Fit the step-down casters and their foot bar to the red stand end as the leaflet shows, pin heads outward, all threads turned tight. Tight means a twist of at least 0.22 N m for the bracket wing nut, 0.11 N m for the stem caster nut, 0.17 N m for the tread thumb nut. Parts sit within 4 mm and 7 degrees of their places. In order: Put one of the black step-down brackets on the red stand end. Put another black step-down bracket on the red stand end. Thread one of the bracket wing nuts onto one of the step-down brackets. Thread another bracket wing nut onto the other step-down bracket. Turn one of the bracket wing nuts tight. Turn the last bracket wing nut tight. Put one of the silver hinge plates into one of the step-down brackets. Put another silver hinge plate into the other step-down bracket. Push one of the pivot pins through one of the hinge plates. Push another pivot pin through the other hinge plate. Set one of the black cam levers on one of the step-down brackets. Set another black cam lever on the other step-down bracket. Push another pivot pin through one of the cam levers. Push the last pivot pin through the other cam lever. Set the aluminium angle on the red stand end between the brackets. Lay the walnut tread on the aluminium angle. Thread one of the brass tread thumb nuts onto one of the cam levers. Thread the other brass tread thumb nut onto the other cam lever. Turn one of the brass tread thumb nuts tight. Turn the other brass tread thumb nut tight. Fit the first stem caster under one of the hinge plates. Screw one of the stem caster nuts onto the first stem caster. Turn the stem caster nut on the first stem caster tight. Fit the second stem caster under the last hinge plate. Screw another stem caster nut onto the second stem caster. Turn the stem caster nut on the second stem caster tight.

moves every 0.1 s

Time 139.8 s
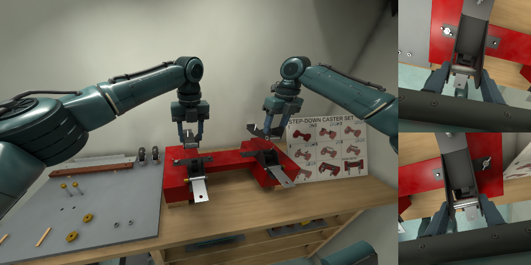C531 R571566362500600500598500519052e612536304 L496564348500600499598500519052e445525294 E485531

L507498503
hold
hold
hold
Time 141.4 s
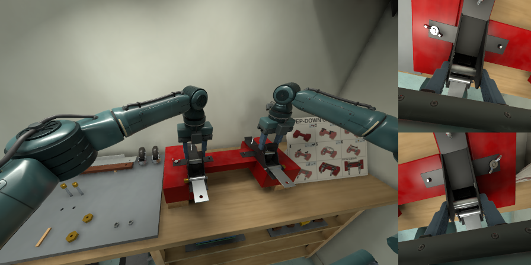C531 R571585360501600500598499518052e615541301 L498583347500600500598500519052e443535296 E485531

R500505499 L499505499e496501499
Le498500500
hold
hold
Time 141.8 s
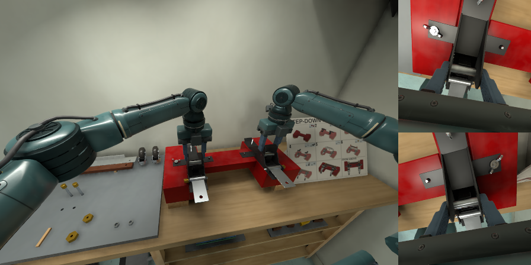C531 R571586361501600501598499518052e616542301 L498584347500600500598500519052e442536296 E485531

R500501500500500500514 L501501500500500499514
hold
L500500500500500500500
hold
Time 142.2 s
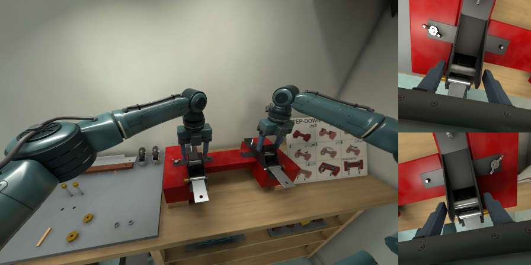C531 R571586361501600501598499518066e616542301 L498584347501600500598499519066e442536296 E485531

R500498500 L500498500
R500490500 L500490500
R499480500 L499481500
R495474499 L494475500
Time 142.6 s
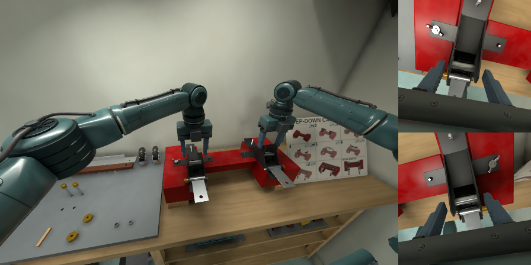C531 R571581361501600501598499518066e615541302 L498579347501600500598499519066e442534296 E485531

R488473499500499501500 L486476501501501500500
R472479499501498501500 L469485502505502500500
R455486500504496502462e484492516 L452494502509502501462e448494491
R439494500507492504500e482494517 L438502503513503501500e433498484
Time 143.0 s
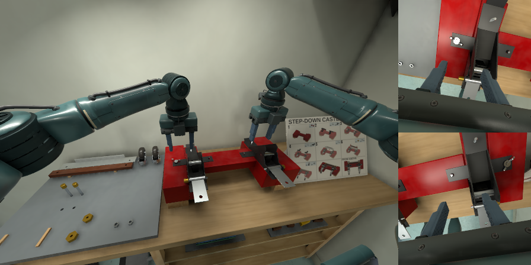C531 R557573360498600504597501522056e611538306 L483573347500600509599499516056e430530294 E485531

R432499500509489506500e480497518 L433506504516505501500e429503477
R430505500510488507500e478501519 L431510505518506501500e429508470
R430507500511487508500e477503518 L431512505519506501500e433513464
R430509500512487508500e473505520 L432514504518506501500e439514458
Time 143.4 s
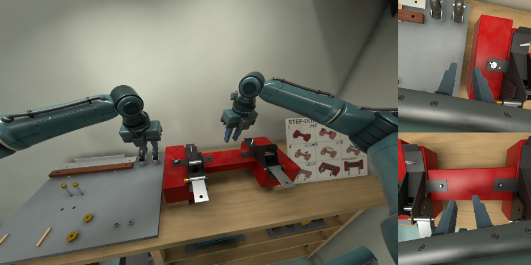C531 R528575360486597518592506540028e601538314 L455577349500594535600497507028e402533282 E485531

R431510500512488508500e471504519 L433514504518506501500
R430512500511487508500 L432515504519506501500
R431513500511487508500 L433515504519505501500
R431513501512487507500 L436515503517505501500
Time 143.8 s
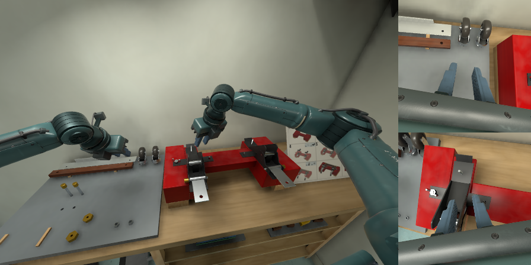C531 R499580359472591529582508557028e588540322 L427583351503581559600498499028e381541261 E485531

R431514501512488507500 L440515503516505501500
R431516500512488508500e461511513 L448514502512504501500
R432517500511487508500 L459512502508502500500e489505473
R434518500511487508500 L472509501
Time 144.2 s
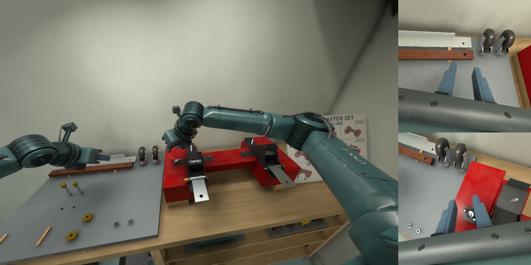C531 R470586359456582536569506572028e571544327 L406588352505571570600499494028e373547245 E485531

R434518501512488507500 L482505501
R437520500511489506500 L491504500500500500500
R441519500509491506500
R452518500506494504500
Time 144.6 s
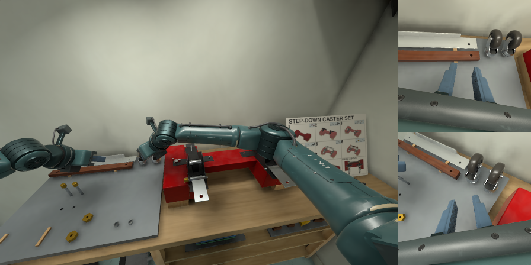C531 R445594358443573539558501582028e553552328 L403590352505571571600499494028e372547242 E485531

R462515501504496502500e467507496
R474512501
R484508501501500501500
R494505501
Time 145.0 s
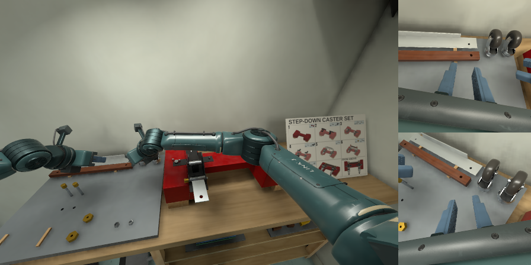C531 R435598357441571539556500583028e542555327 L403590352505571571600500494028e372547243 E485531

R498502501
hold
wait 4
R501500501
hold
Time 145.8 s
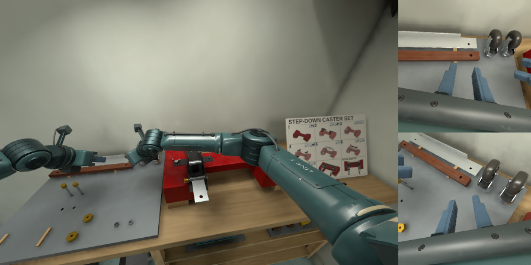C531 R435599358441571540556500583028e541556326 L403590352505571571600500494028e372547243 E485531

hold
hold
B500502504
B502508516
B503517533
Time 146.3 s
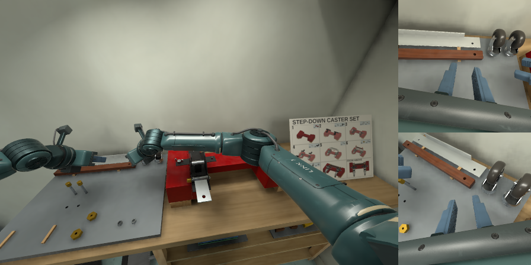C531 R434599358441571539556500583028e543556326 L403590352505571571600500494028e373547244 E485531

B504525548
B505530556
R499500499 B505530557
B505527551
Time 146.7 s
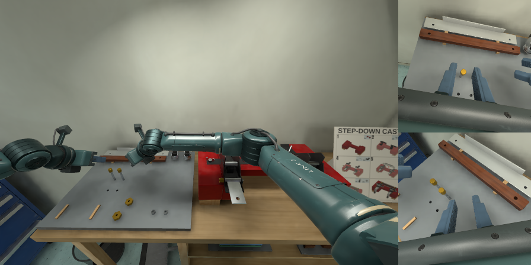C531 R435599358442571539556500583028e545556326 L403590352505571571600499494028e374547245 E485531

B503520538
B502511522
hold
hold
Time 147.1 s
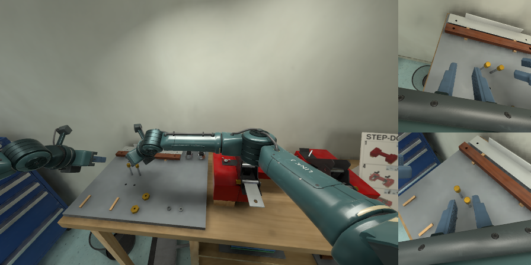C531 R434599358442571540556500583028e541556326 L403590352505571571600499493028e372547242 E485531

hold
hold
hold
hold
hold
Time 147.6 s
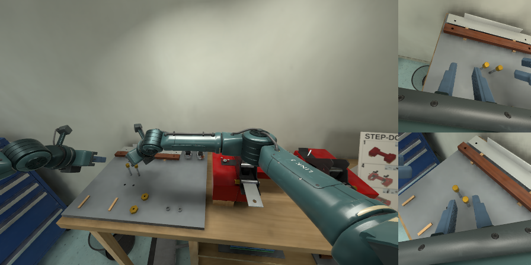C531 R434599358441571540556500583028e541556326 L403590352505571571600500494028e372547243 E485531

R500509500
R499517500
R499519500
R499514500
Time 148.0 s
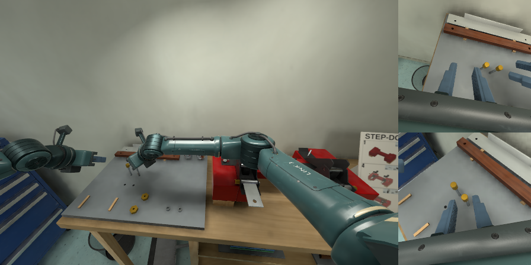C531 R434604358441571539556500583028e541559326 L403590352505571571600500494028e372547242 E485531

R500508500
R500503501
hold
hold
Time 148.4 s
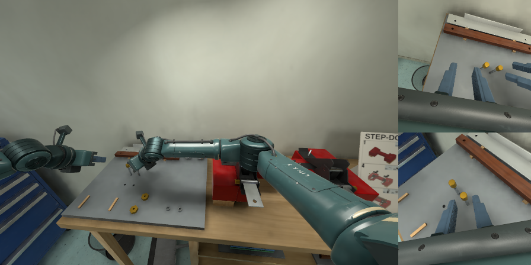C531 R434606358441571539556500583028e541560325 L403590352505571571600500494028e372547243 E485531

R495506503
R490512506500500499500
R488514507
R490511506500500500472
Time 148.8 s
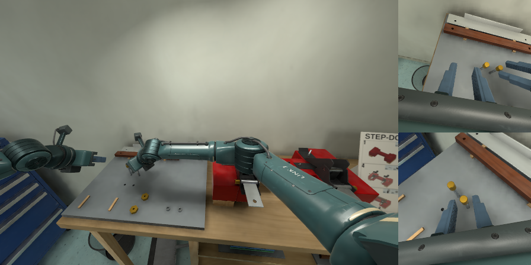C531 R431610360442571539556499583028e536562324 L403590352505571571600500494028e372547242 E485531

R495507504
hold
hold
hold
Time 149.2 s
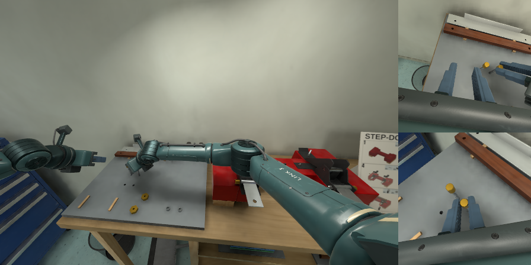C531 R430612361442571539556500583014e534563323 L403590352505571571600500494028e372547243 E485531

hold
R500498500
R500491500
R501482500
R508476500499501500500
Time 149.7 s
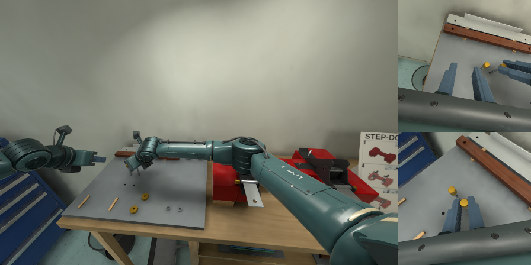C531 R430607361442571539556500583014e535561324 L403590352505571571600500494028e372547242 E485531

R519476501498502500500e519484508
R536478503494505502500
R549480504490508504500
R559482505484514506500
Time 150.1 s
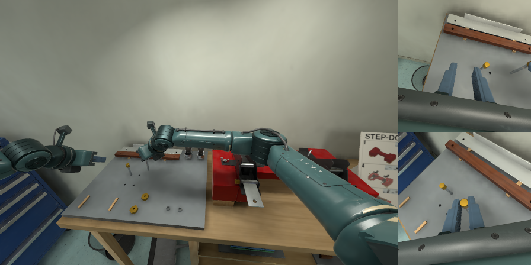C531 R446598362443573537563510577014e548556327 L403590352505571571600499494028e372547242 E485531

R564484504479518508500e559497500
R566486504475520509500e558496496
R567487504474521509500
R567488504474522508500
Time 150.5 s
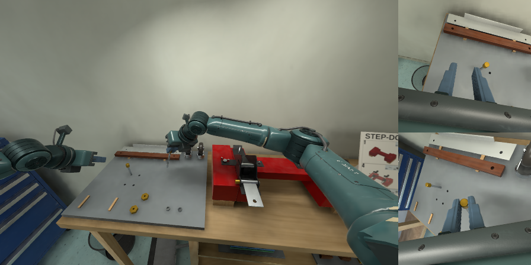C531 R473592364444578528579540547014e572555326 L403590352505571571600499494028e372547242 E485531

R567488504475522508500
R567488504475522509500
R567489504474522509500e548495477
R567489504474521509500
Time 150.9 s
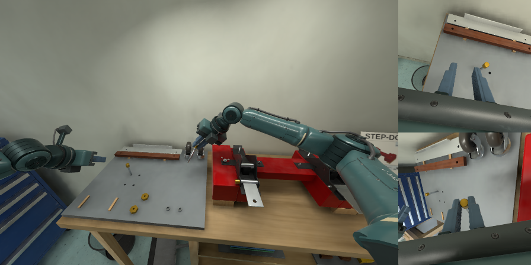C531 R501587366442579517581559503014e593555318 L403590352505571571600500494028e372547242 E485531

R566488504475521509500
R566489504474522509500
R566489505475522509500
R566489505475521509500
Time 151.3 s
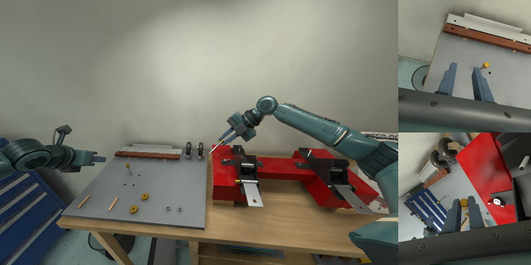C531 R528582368436576508567561457014e609553308 L403590352505571571600499494028e372547242 E485531

R565488505475521509500 L501501500
R565488505475521509500 L507505502
R564488505476521509500e515491483 L514511504
R561488505479518507500 L523518507
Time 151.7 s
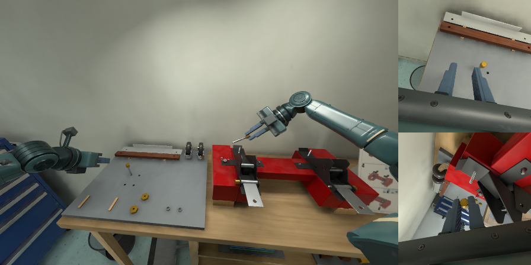C531 R555577371428570503541545421014e617551299 L407593353505571571600500494028e373548244 E485531

R557488505483514506500 L528522508
R549491504489509504500 L529524509
R539493503494505502500 L525520508
R527495502497503500500 L519514505
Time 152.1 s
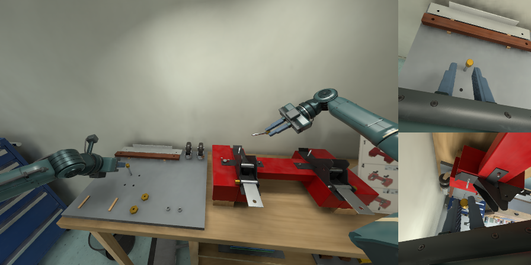C531 R574573372425566502528535411014e619549297 L418602356505571570600500494028e376553252 E485531

R517496502 L512509503
R508498501500500500500 L506505502
hold
hold
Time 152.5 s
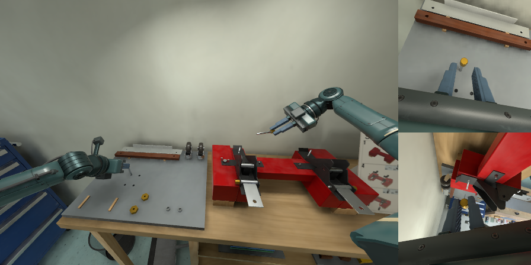C531 R577573373425567502528534410014e618549297 L420604357505571570600499494028e378554255 E485531

hold
L499505507
L499510513501501500500
L500513515
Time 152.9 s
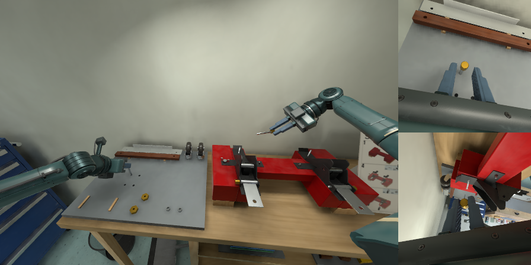C531 R577573373425567502528534410014e618549297 L420607360505570571600499493028e379555256 E485531

L500511512501500500472
L501507507
hold
L500500500
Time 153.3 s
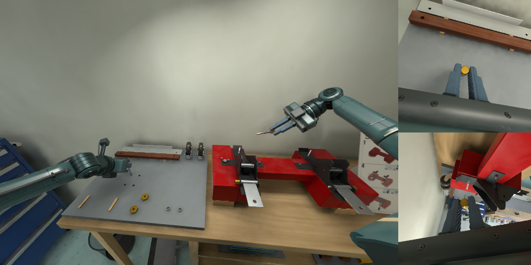C531 R577573373425567502528534410014e618549297 L420609363505570571600500493014e381557259 E485531

L500498500
L500490500
L500481499499499500500e498486501
L502475495496495495500e498484501
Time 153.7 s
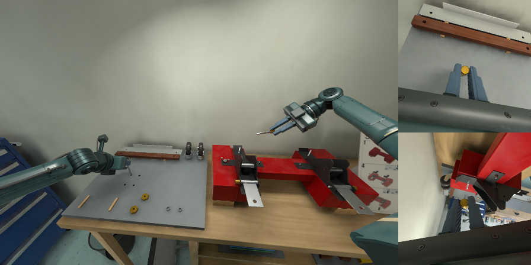C531 R577573373425567502528534410014e618549297 L420604363505571571600499494014e380555259 E485531

L506474489492490489500
L510478483487482480500
L513485477482475474500
L516489473479470469500
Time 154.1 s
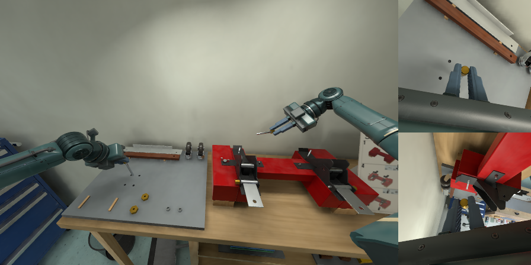C531 R577573373425567502528534410014e618549297 L425596355510581557592470525014e380551259 E485531

L520490470477469466500
L521491468476468465500e496497494
L521491468476467465500
L521491469476467466500
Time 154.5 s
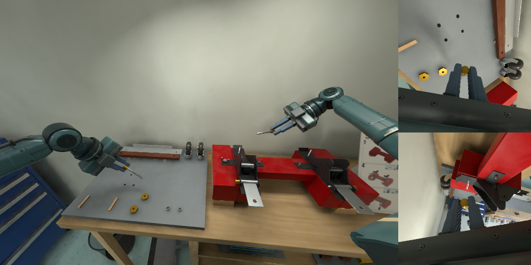C531 R577573373425567502528534410014e618549297 L434592342532587538547451573014e378550256 E485531

L522491470477468465500
L521492472478469467500
L520491474479471469500
L518491477482476474500
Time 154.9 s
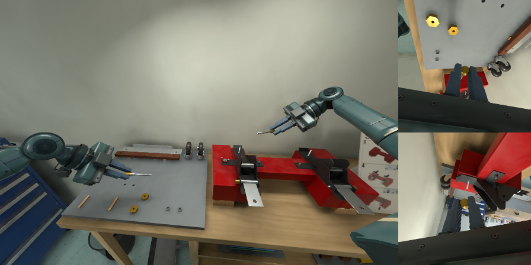C531 R577572373425567502528534410014e618548297 L442588331556576532490469594014e375553249 E485531

L515491480486481479500
L512493483491488487500
L509495487495494493500
L505497493
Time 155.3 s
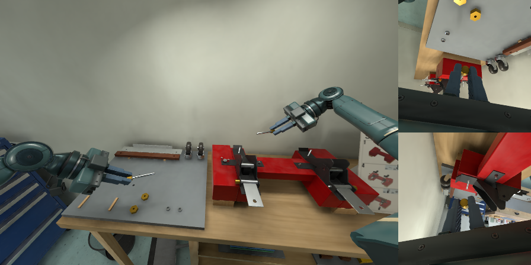C531 R577573373425567502528534410014e618549298 L447585324564570532471483594014e373554242 E485531

hold
hold
hold
B500498496
B499493486
